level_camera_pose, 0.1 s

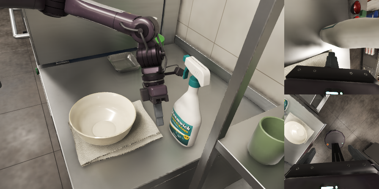R -215 187 191, 0 100 0, -30 0 -95, 110. L 85 498 485, 21 87 -45, 16 -49 -86, 0. Camera 547, 4 63 78, 100 -6 0
R446547298500600500470500405110 L521624371521587455516451414000

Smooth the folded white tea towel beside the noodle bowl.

L521626370
